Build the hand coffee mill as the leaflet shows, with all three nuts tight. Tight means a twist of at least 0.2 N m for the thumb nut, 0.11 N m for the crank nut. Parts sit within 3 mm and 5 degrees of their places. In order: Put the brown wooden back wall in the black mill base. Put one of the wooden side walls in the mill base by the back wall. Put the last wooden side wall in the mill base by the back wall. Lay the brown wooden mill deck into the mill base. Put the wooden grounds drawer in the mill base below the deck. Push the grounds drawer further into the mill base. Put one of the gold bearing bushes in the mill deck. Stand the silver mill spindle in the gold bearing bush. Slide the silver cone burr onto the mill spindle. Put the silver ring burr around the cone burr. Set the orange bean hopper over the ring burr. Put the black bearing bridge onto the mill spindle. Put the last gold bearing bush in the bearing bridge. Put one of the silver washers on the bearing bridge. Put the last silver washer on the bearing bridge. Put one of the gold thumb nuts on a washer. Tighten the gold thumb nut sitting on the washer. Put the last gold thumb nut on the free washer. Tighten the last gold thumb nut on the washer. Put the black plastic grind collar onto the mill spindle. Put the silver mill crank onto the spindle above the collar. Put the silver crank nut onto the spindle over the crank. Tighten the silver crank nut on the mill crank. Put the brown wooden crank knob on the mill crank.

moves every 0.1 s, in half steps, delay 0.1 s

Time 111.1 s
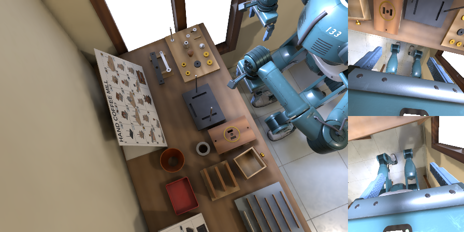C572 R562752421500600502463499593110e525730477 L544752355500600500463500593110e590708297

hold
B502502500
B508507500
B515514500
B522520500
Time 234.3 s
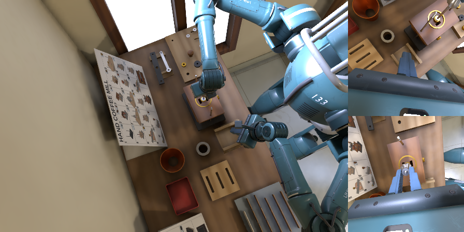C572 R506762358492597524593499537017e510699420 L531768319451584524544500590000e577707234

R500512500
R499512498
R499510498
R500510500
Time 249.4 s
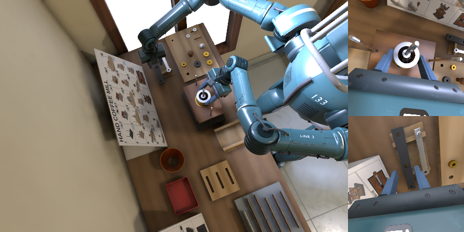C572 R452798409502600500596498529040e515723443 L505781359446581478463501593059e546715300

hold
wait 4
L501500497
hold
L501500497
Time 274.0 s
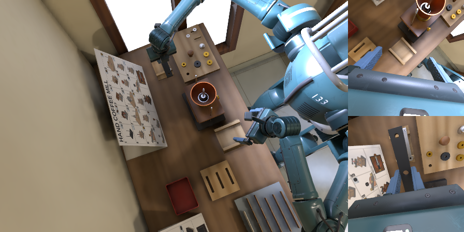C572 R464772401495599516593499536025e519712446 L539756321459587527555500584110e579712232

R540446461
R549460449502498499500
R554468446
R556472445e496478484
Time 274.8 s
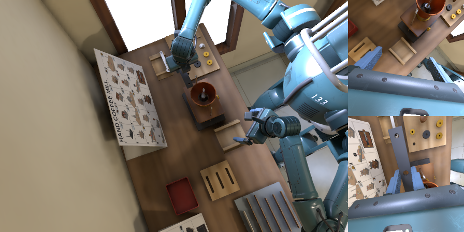C572 R486757379494599516592499538025e517704441 L539756321459587527555500584110e579712232

R552478445e489478465
R551486448e489482465
R545496454e488486468
R540502461e490490471
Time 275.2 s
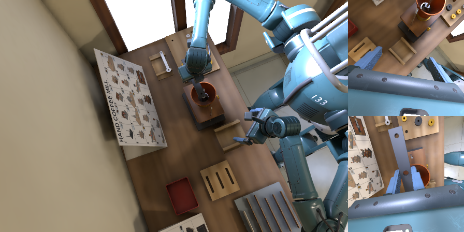C572 R497753367494598516592499538025e515699433 L539755321459587527555500584110e579712232

R539504464e490490471
R536504466e491492473
R524510477e494496481
R510514490
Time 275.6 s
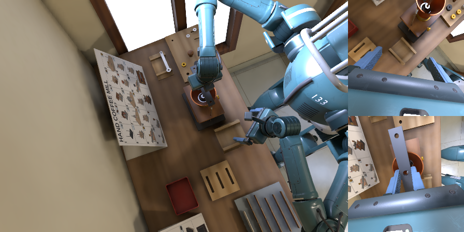C572 R505754360495599516592499539025e512697427 L539756321459587527555500584110e579712232

R502510496
R500506500
R500502500
hold
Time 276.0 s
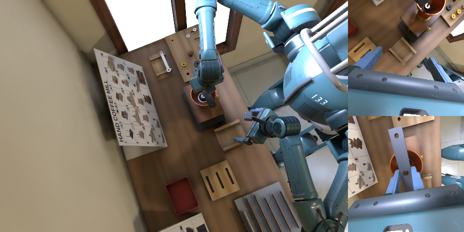C572 R506756359495599516592498538025e512697425 L539756321459587527555500584110e579712232

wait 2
R500500500
R498502501498500501500
R498504501
R500504500
R500506500
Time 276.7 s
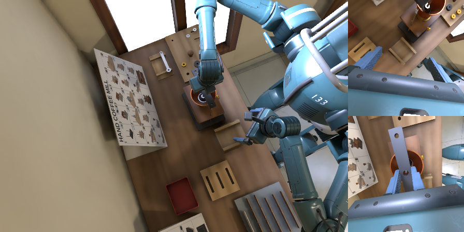C572 R505757359494599515592499538025e512698426 L539756321459587527555500584110e579712232

R500508500
R501508502
R500508500
R500508500
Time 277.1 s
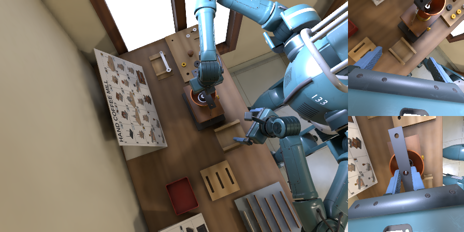C572 R505759359494599515592499539025e511699426 L539756321459587527555500584110e579712232

R502508499
R502508499
R499508498
R499508498
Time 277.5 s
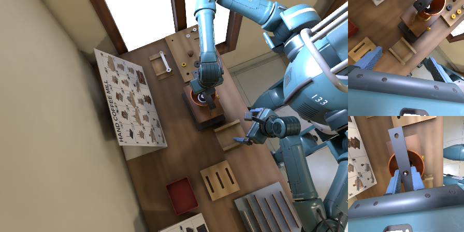C572 R506761359494599516592499538025e511700426 L539755321459587527555500584110e579712232

R500508500
R501508502
R501508502
R500508500
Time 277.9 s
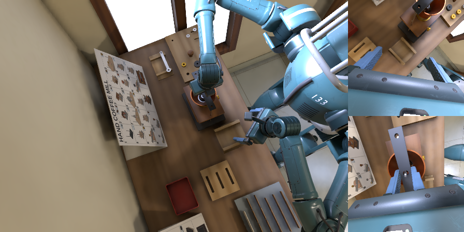C572 R506763359494599515592499538025e511701425 L539755321459587527555500584110e579712232

R500510500
R500510500
R500510500
R500510500
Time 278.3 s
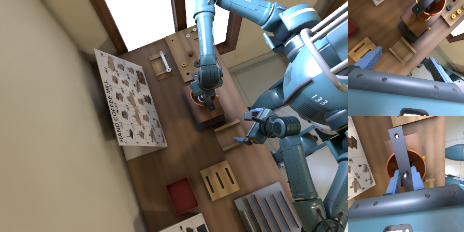C572 R506765359494599515592499538025e510702425 L539756321459587527555500584110e579712232

R500510500
R500508500
R500508500
R500498500
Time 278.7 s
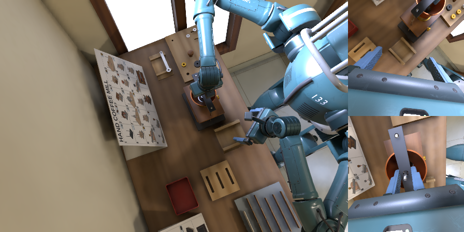C572 R506767359494599515592499538025e510703425 L539755321459587527555500584110e579712232

hold
hold
hold
hold
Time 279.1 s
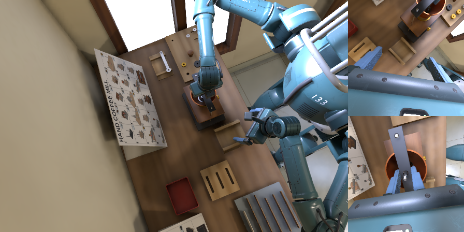C572 R506767359494599515592499538025e510703425 L539756321459587527555500584110e579712232

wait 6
R502500499
R502502499
R502504499
hold
R502502499
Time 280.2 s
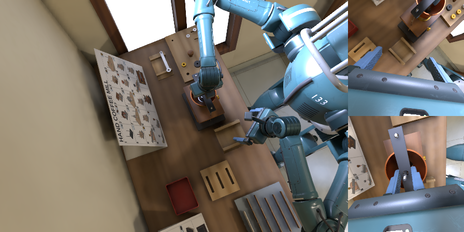C572 R506768359494599515592499538025e510703425 L539755321459587527555500584110e579712232

R501504497
R500506500
R501506502
R501506502
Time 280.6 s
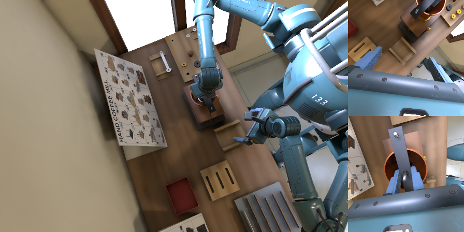C572 R506769359494599516592499538025e509703425 L539756321459587527555500584110e579712232

R500506500
R500508500
R500498500
hold
hold
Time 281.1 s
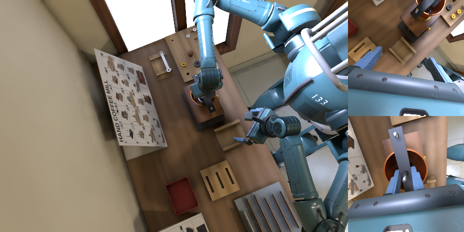C572 R506769359495599516592499538025e509704425 L539756321459587527555500584110e579712232

hold
hold
hold
R500500500500500500515
R498500501500500500511
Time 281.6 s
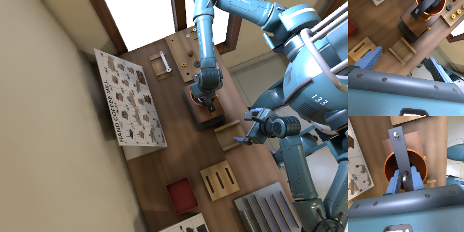C572 R506769359494599515592499538026e509704425 L539755321459587527555500584110e579712232

hold
hold
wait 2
R503496501
R503488501
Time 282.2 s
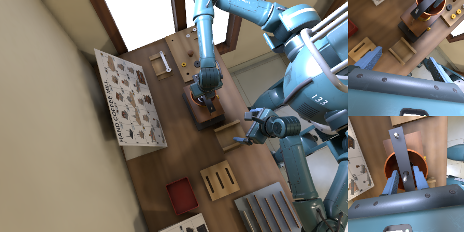C572 R506769359494599516592499538036e509704425 L539755321459587527555500584110e579712232

R500478500
R497468499
R497460502
R496456505
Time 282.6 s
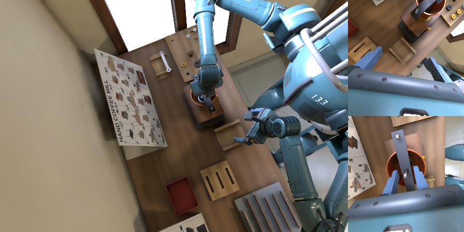C572 R506764359494599515592499539036e510702425 L539755321459587527555500584110e579712232

R495454512
R492456523499500498500
R483474542495500499500
R473494562491500496500
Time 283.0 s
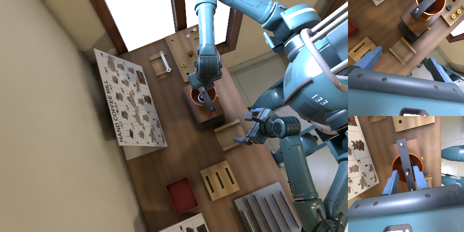C572 R504754363495599514592499539036e512699429 L539755321459587527555500584110e579712232

R469504571491500496500e535524577
R470506572491502496500e536524571
R473506573491502496500e539528568
R474508575491502496500
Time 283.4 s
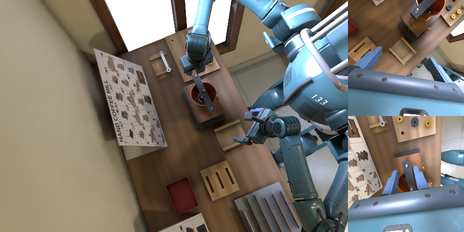C572 R498755378498600507593499538036e519704445 L539755321459587527555500584110e579712232

R475508574491502496500
R476510571491500496500
R477530561495500496500
R480550550
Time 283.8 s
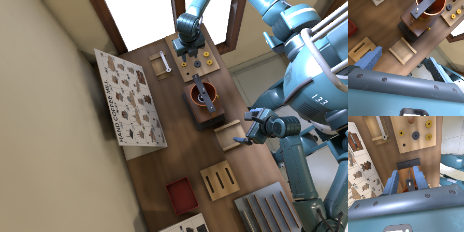C572 R492757394501600499593499537036e529711458 L539755321459587527555500584110e579712232

R484564544500500500500
R483570542
R483572542
R482570540
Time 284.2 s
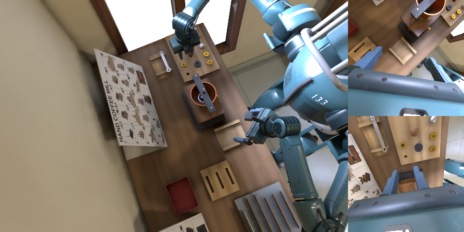C572 R488771404502600499593498537036e534717463 L539755321459587527555500584110e579712232

R483568535
R488564528
R493564516
R495566507
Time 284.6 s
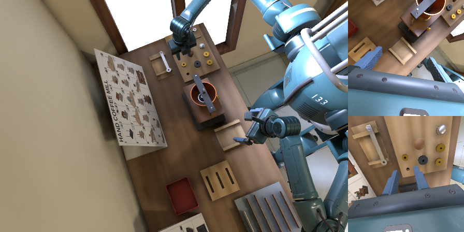C572 R485786411502600499593498537036e536721465 L539755321459587527555500584110e579712232

R496566505e492504493
R497560506e492504493
R498546504e493504495
R499534503e493506495
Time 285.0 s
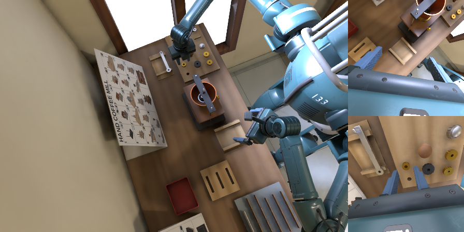C572 R484800412502600500593498537036e534722463 L539756321459587527555500584110e579711232

R499526498e493502495
R501524497
R502516499
R500508500
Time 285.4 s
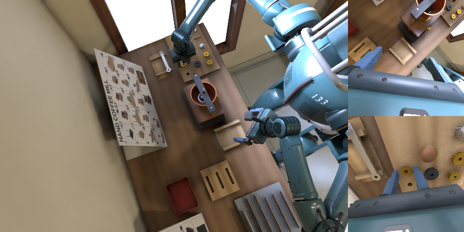C572 R484806412502600500593498537036e533723462 L539755321459587527555500584110e579711232

hold
R500502500
hold
hold
R500500500500500500503
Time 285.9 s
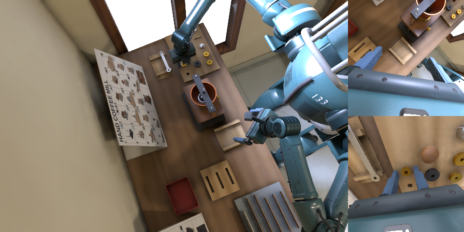C572 R484806412502600499593499537036e532723462 L539756321459587527555500584110e579712232

hold
R500500500500500500495
R500502500
R500504500500500500495
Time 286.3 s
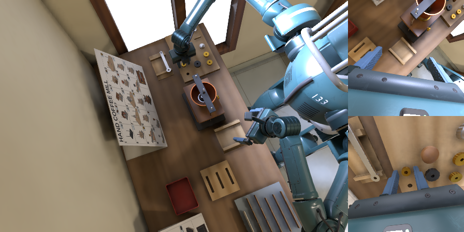C572 R484807412502600499593499537033e532723462 L539755321459587527555500584110e579712232

hold
R500502500
R500502500
hold
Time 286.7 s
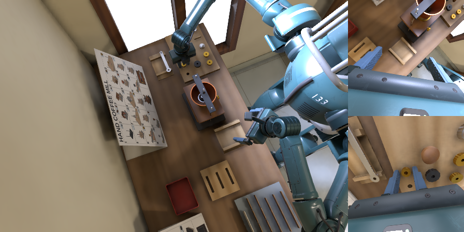C572 R484807412502600499593499537031e532723462 L539755321459587527555500584110e579712232

hold
R500500500500500500478
hold
hold
hold
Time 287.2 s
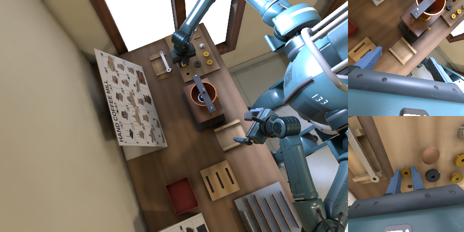C572 R484807412502600499593499537022e532723462 L539755321459587527555500584110e579712232

hold
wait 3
R500496500
R500490500
R500482500
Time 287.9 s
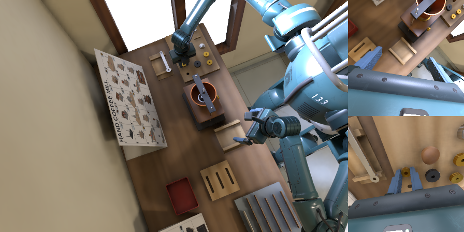C572 R484807412502600499593499537021e532723462 L539755321459587527555500584110e579712232

R503474501
R503460498
R502448496
R502438492
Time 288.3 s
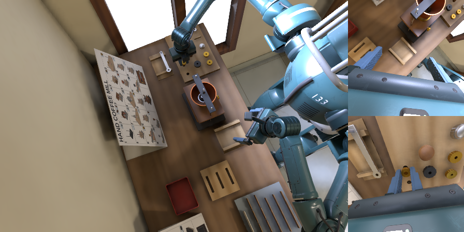C572 R485801412502600499593499537021e534723463 L539755321459587527555500584110e579712232

R505430488
R505428485
R505430481
R508432470
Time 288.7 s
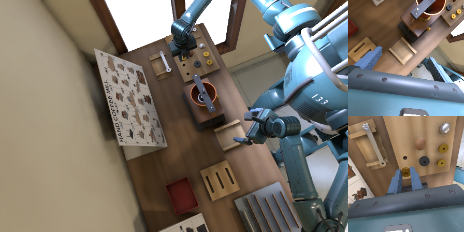C572 R486786409501600499593499537021e536721464 L539755321459587527555500584110e579712232

R514434460
R518434455e481476483
R520432454e480472481
R521432451e479472480
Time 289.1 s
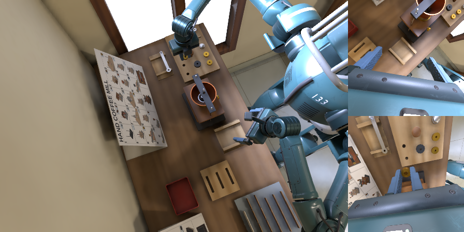C572 R488772402502600499593499537021e533717462 L539755321459587527555500584110e579711232

R521434451e479472475
R523440448
R523450443
R525466435
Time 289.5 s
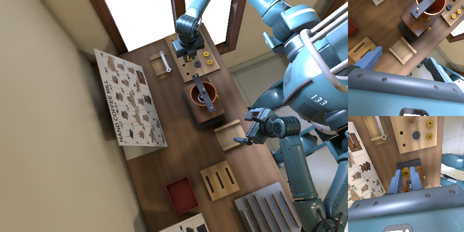C572 R493757391501600500593499537021e528711457 L539756321459587527555500584110e579712232

R528480429
R530488428
R528490429
R527490427e469472446
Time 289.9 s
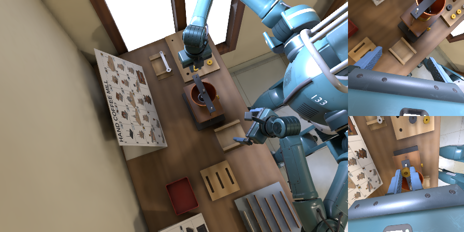C572 R499752376502600500593499537021e521705447 L539755321459587527555500584110e579712232

R527494427e473472444
R520500442e479482455
R514506464e488492470
R506510483
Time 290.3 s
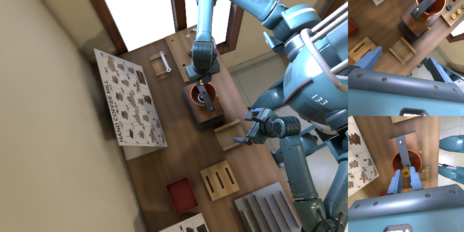C572 R505750361502600500593498537021e515700435 L539756321459587527555500584110e579712232

R504512495
R500510500
R498506501
hold
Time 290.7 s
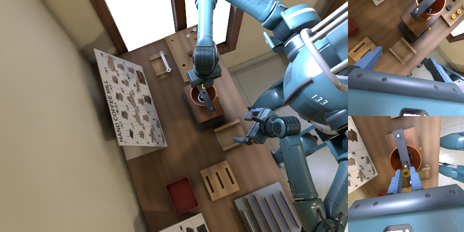C572 R506753359502600499593499537021e514700434 L539755321459587527555500584110e579712232

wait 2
R501502502
hold
R502502499
R502504499
